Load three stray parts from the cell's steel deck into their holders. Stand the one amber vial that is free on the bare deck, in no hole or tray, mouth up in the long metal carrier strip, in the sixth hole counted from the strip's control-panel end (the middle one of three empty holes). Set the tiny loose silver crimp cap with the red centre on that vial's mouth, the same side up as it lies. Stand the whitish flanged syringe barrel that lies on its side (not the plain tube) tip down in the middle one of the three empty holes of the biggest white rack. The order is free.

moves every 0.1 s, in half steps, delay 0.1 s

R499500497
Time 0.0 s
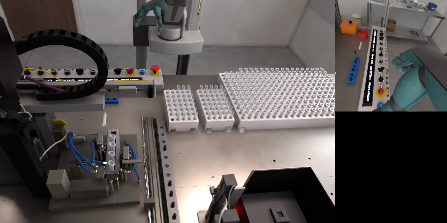C544 R489627514489591461404500527093t515490622i521603619m504605623r487605619l472601598e522598549

Rm500499500
Ri498500500m500485501r500493502l500498501
Ri496500500m500461494r500464501l501481507
Ri495500500m501443477r501442485l504457503
Rm502451466r503441464l509441481
Rm502472472r504464462l509454467
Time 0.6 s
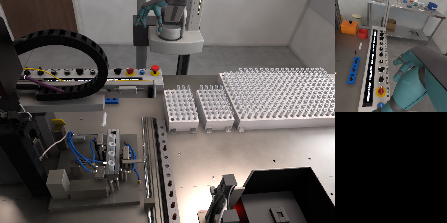C544 R489627514489591461404500527074t515490622i517603619m505554610r487556614l474568605e522598549

Rm501490485r503486474l506477471
Rm501497494r501496489l503494489
Rr500499494l502498495
R494506487500494500500t500504500i500497501l501499497
R485516473500488500500t500508500i499494502
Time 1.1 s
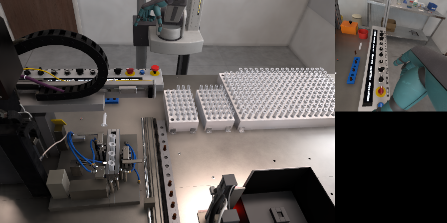C544 R489627514490591460404500526064t515490622i516603619m507536587r491532579l481533572e522598549

R477526456499478502500t500510500i499491502
R470534441499470502500t500510500i500490502
R465540432497466503500t500510500i500491502
R464542429495464502500t500511500i500495501
R465542430492462503500t500510500i500495501
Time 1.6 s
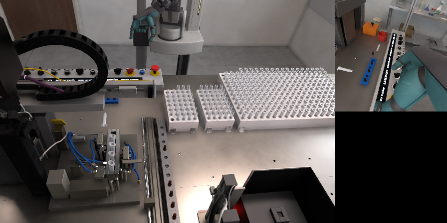C544 R482635500498591458400499502043t515505622i515590622m507536587r491532578l481532571e514604544

R467542433492462503500t500507500i500493501
R466544439490464504500t500506500i500491501
R465544441485464505500i500489500
R466542445483464504500t500504500i500490500
R467540448481466503500t500505500i500493500
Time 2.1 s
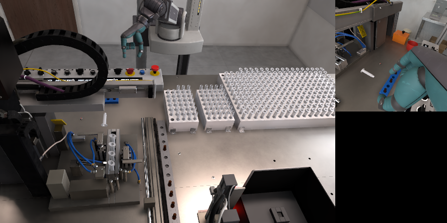C544 R473647483511587452405494468025t515516622i515577623m507536587r491532578l481532571e500616540

R466538450478468506500t500506500i500494500
R465534452475470507500t500507500
R462532455473474509500t500499500i500496500
R461528457470478510500t501507498i501488498m500499498r500499498l501500498
R459524458468482511500t500502500i499500500m499500500r500499500l501500500
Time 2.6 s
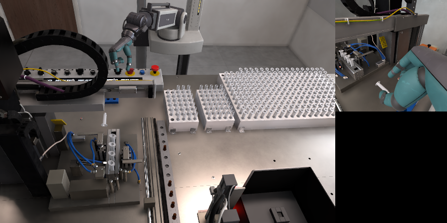C544 R464656470521577440418480446015t515522622i515568623m507536587r491532578l481532571e485631539

R456522459466486510500t500503500i499500500
R455522461465492512500t500508498i501495499m500500498r500499498l501500499
R454520464464498514500t500501500i500503500m500501500r500501500l501500501
R451518465466506514500m500500501r500501500
R448518468471514514500
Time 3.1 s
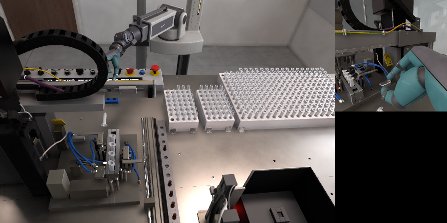C544 R452660459519558421427454449007t515529621i516565622m506536586r491531578l482532570e473648536

R447518470476522512500
R447518472480528512500
R456512476486526509500
R465510484493522506500
R470510488499522502500
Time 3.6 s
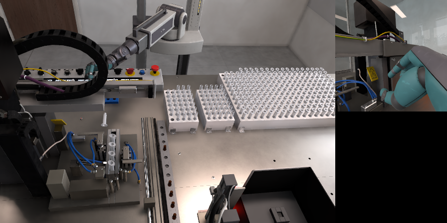C544 R439663452498543410425439472011t515527622i515569623m506536587r491532578l482532571e470661528

R470510488500522500500
R470512484502526501500
R464514481504532500500
R464518481510534496500
R468522483516534491500
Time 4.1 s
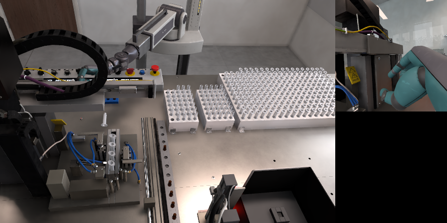C544 R428667448475545414421439492011t515527622i515569623m506536587r491532578l482532571e471663519

R478524485520532488500
R484524487522528487500
R492526488526524484500
R500530489528522483500
R508532490529518481500
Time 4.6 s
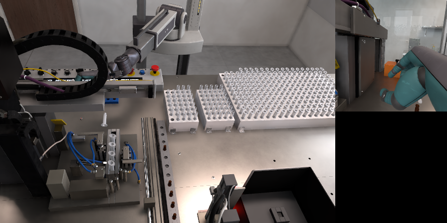C544 R423675446461564434413450503011t515527622i515569623m506536587r491532578l482532571e474660506

R517530490530514480500
R523528490530510478500
R528528490531506476500
R536528491531502476500
R540526492529500475500
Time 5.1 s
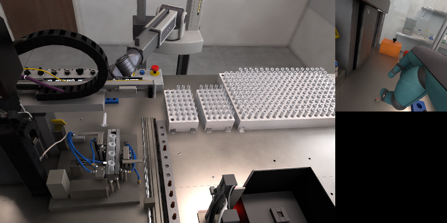C544 R429684445471586458405468500011t515527622i515569623m506536587r491532578l482532571e477653494

R544524492529498475500
R549522491529496475500
R552520493527494476500
R552518495524492477500
R539520494521492480500
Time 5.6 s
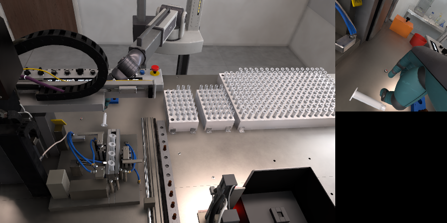C544 R443691444492598481401490492011t515527622i515569623m506536587r491532578l482532571e480648484

R526522493514494486500
R515516495507498492500
hold
hold
R500502489506500500500
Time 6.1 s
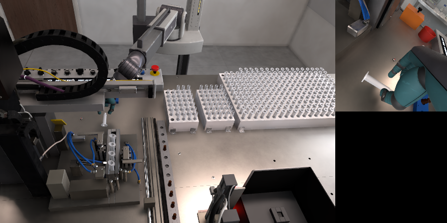C544 R448694443501599490401500488011t515527622i515569623m506536587r491532578l482532571e481647479

R503506477513500501500
R504514467518498503500
R503520465522498504500
R503524471520498504500
R503524482516500502500
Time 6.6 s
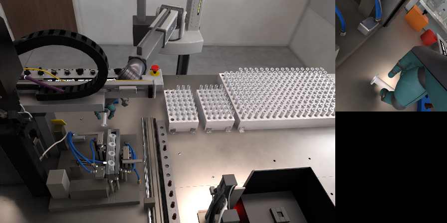C544 R449698437499600504401500487011t515527622i515569623m506536587r491532578l482532571e482649468

R503524493510500502500
R501520496
R501512498
hold
R500502500t500499500
hold
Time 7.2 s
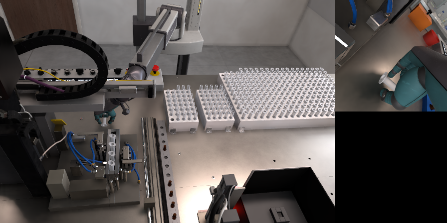C544 R449702435498599510401500487011t515527621i515569623m506536587r491532578l482532571e483653462

Rt500501500i500501500
Rt500504501i500498500
hold
Rt500504500i500498500
Rt500506500i500497500
hold
Rt500505500i500497500
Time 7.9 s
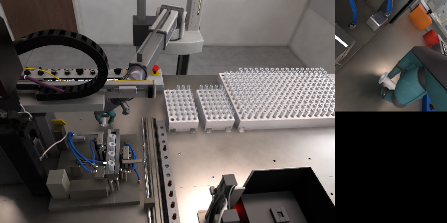C544 R449702435499599510401500487005t515531622i515566623m506536587r491532578l482532571e483653462

Rt500506499i500496499
Ri501495499
Rt500505500i500498500
Rt501499500i499506501
Rt501505498i500501500m500500499r500499498l501500499
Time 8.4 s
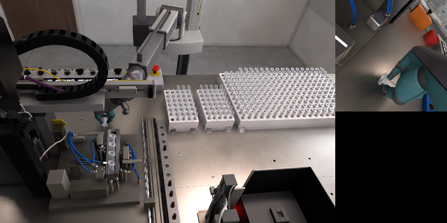C544 R449702435499599510401500487000t514535622i516562622m506536587r491532578l482532571e483653462

Rt502514495i502490498m501498496r500499496l501500497
Rt502517494i502484496r500499496l502499496
R500500500m500498496r500499496l502499496
R500488500m500498496r500499496l502500496
R502474501m500498496r500499496l502500496
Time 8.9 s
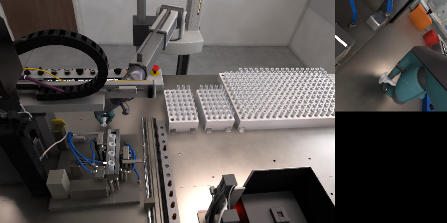C544 R449702436498599510401500487000t515539621i516562622m507535584r491531575l483531567e483653462

R507464503m500498496r500499496l501500496
R510466506m500499496r500499496l501499496
R509478506i502488497m500499496r500499496l500500497
Rm501499496r500499496l500500497
Rm501499496r500499496
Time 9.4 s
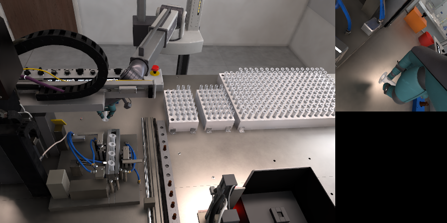C544 R451695437498599510401500487000t515539621i516562622m506533579r492529569l483530559e484647463

Ri502487497m500499496r500500496l500501498
R499498502m500499496
R503494520m500499496r500500497
R510488545497502501500
R530484566491504505500m500500497r500500498
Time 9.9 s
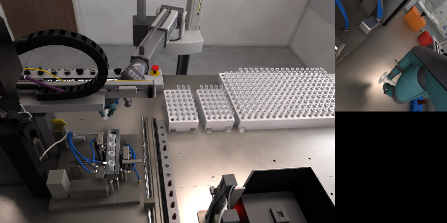C544 R452694440498599510401500487000t515539621i516561622m507532574r492528565l483531556e484646465

R549480578487504510500
R565480580484506513500
R578480579482506512500t502514494m500500498
R583480572480506512500
R587478567480508512500
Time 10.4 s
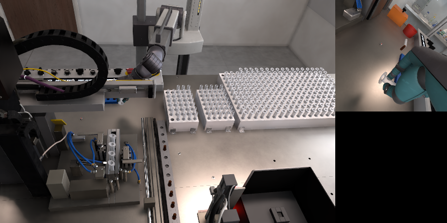C544 R467689460489599495401488493000t515539621i516561622m507532571r492528564l483531556e501645490

R589476562480508512500
R589476562480508512500
R592478561478506511500
R594478555479506509500
R595476553478506506500
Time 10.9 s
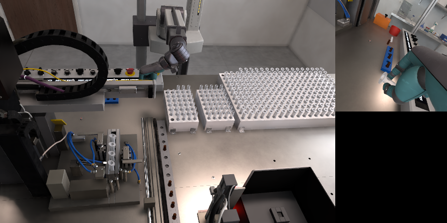C544 R491682476477594476403477502000t515539621i516561622m507532570r492528564l483531556e525645513

R593476548478506506500
R594474546478506506500
R595472542479506504500
R598472541478504502500
R599472538478504502500
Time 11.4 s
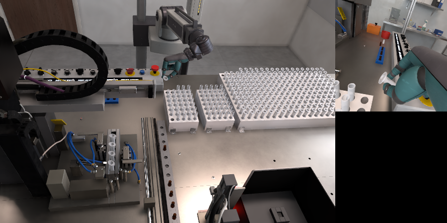C544 R517674489470586458405472513000t515539621i516561622m507532570r492528564l483531556e548645531

R602470536477502499500
R605470533477502499500
R603472533477502499500
R603476533477500497500
R602478536475498497500
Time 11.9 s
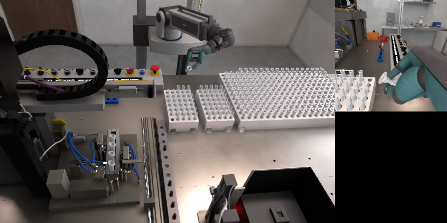C544 R544666499468574441405476521000t515539621i516561622m507532570r492528564l483531556e571643545

R600480540475496497500
R598484541474496496500
R598486541472496495500
R600492542470492494500
R599498544468490494500
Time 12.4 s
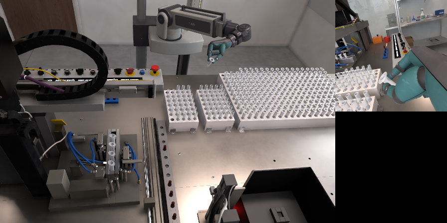C544 R571660510472557423404484523000t515539621i516561622m507532570r492528564l483531556e591643559

R588506544466488493500
R576514541467486491500
R562520538468486489500
R553528534468484489500
R541538527470484490500
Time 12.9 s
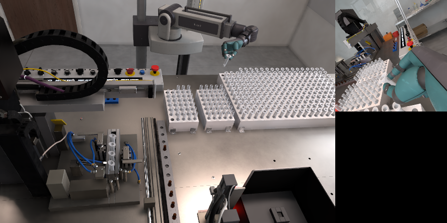C544 R593663521485532406401497514000t515539621i516561622m507532570r492528564l483531556e605652576

R531544519473486491500
R521544506483490495500
R510538496491494496500
R505524493497496497500
hold
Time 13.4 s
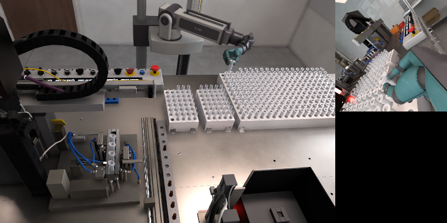C544 R600673524496514401400504505000t515539621i516561622m507532570r492528564l483531556e607666584

hold
hold
hold
R497500497
R496500494t503515494
hold
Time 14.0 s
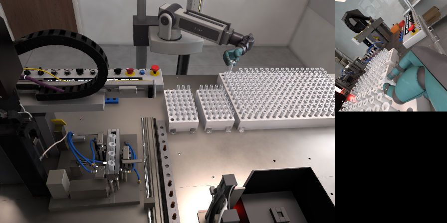C544 R600673524496514401400504504000t515539621i516561622m507532570r492528564l483531556e607667584

hold
hold
R498502499
R498504499497500501500
R498510499
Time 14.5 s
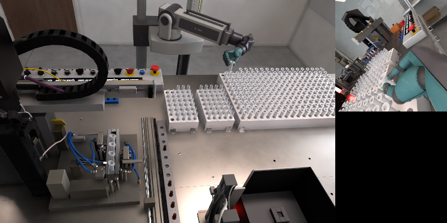C544 R599673524496514401400504504000t515539621i516561622m507532570r492528564l483531556e607667583

R497514497
R497516497
R499520497
R499522497
R499526497
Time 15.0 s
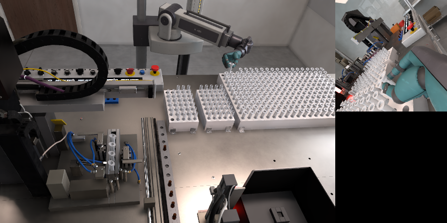C544 R599677524496512401400504504000t518539621i517561622m507532570r492528564l483531556e607671583

R499528497
R498528499t498515494i501488497
R497526497
R498522495
R498514495
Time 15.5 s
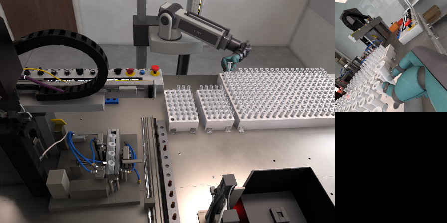C544 R599684524496512401400503504000t517542621i516558621m507532570r492528564l483531556e607676584

Rt499514495i502490497
Rt499515494i502490497
hold
hold
R497500497507500499500t498515494
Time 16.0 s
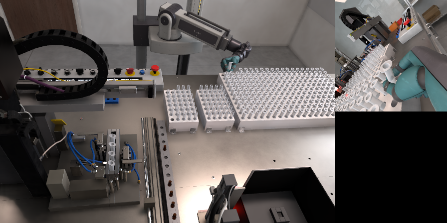C544 R599685524496513401400504504000t518543621i517557621m507532570r492528564l483531556e607677584

R495498496512500498500
R496498494515500500500
R498498495517498500500t499512495i501491497
R498498495520498499500t499511496i500493498
R498498495522500498500t500512495i501491497
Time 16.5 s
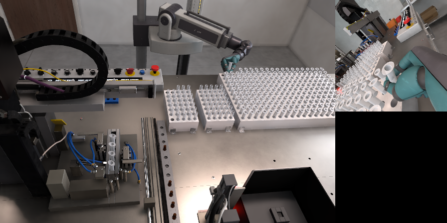C544 R599685523497525403400504504000t516544621i517556621m507533570r492528564l483531556e606673583

R497498492522500498500t499511496i501493498
R497498492522498500500t500512495i502491497
R497498492522498498500t499511495i501493498
R497500490524498499500t499513494i501491497
R497500490524498499500t500511495i501493498
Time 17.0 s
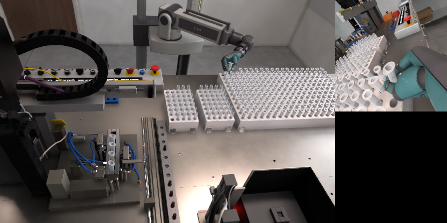C544 R599685522499543410400505504000t516544621i517557621m507533570r492528564l483531556e605665580

R499500491522498500500t500512495i502491497
R499500493520498499500t499511496i501492498
R497500492518498499500t499509496i500494498
R496500494513500499500t499506497i500497499m500500501r500501499l501500501
R498500495508500501500m500500502r500501500l501500502
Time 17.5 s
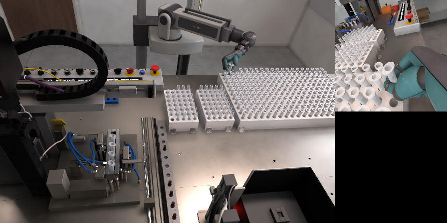C544 R599686521501561420400505503000t515544621i516557621m507533570r492528564l483531556e605658575

Rt499506498m500500503l501500503
Rr499500500
Rr499500500
Rl501500502
Rm500500502
R500502496
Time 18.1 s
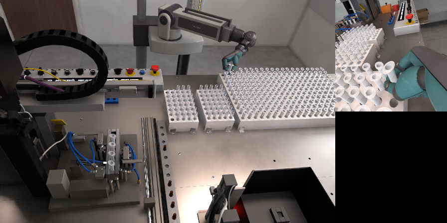C544 R599686521500562422400504503000t515544621i516558621m507533572r492529566l483531558e605657574

hold
R500502496
R497504497
R497506497
hold
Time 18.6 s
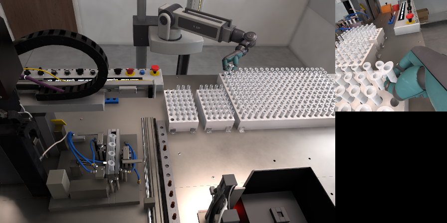C544 R599687520500562422400504503000t515545621i516558621m507533572r492529566l483531559e605658574

R498504499
R498504499
hold
Rt500506497
hold
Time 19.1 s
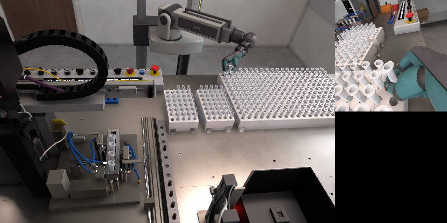C544 R599688520500562422400504503000t515545621i516558621m507533572r492529566l483531559e605658574

Rt500506498
Rt500505499i500497500r500500499
R498498499t500502500i500499500m500500501r500500499l500500501
Rt500500499i500500499m500500499r500500499l500500499
R498498499t500500499i500500499m500500499r499500500l500500499
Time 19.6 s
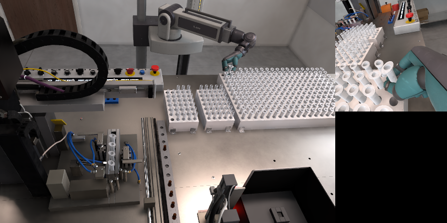C544 R599687520500562422400504503000t515544622i516559622m507533573r492529567l483531559e605658574

Rt500500499i500501500m500500501r499500500l501500500
Rt500499500m500500501r500501500l500500501
Rt500497500i500503500r501500500
Rt500490500i500510500m500500504r500500503l500500504
Rt500485501i499513501m500501509r500501507l500501505
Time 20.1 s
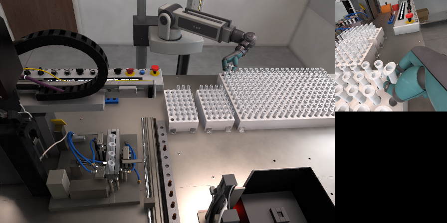C544 R599687521500562422400504503000t515542621i516560622m507533572r492529567l482531558e605658574

Rt500486501i499511501m500500507r499501507l500501508
Rm500501504r500501506l500501505
Rm500501503r500501504l500501505
Rt500498500i500499500m500501503r500501503l500500504
Rm500501503l500500504
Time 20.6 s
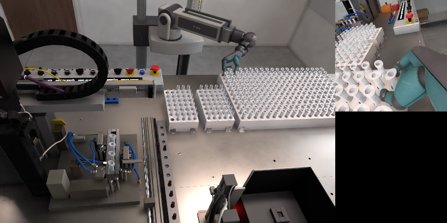C544 R599687521500562422400504503013t515526622i515574623m507534581r492531576l482532567e605658574

Ri500498500m500501503l500500502
R498498506t500501500i500496500m500501503
R499492519i500496500m500501503
R501484530501500498500
R501474539
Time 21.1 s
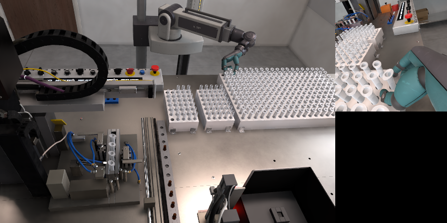C544 R599686523500562422400504503012t515526622i515570623m507536586r491531578l482532570e605658576

R514478551501502496500
R537494564503504488500
R536492549502506484500
R503466503504510484500
R467446459505512487500
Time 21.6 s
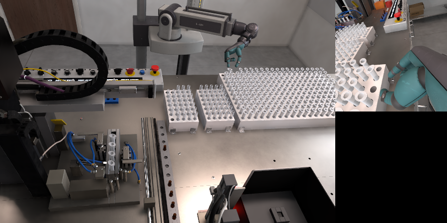C544 R605683536503563422401511505011t515526622i515569623m507536587r491531578l482532570e609652586

R445442437505512493500
R432448432503510497500
R424454433503510499500
R416460434502510501500
R414464435503510503500
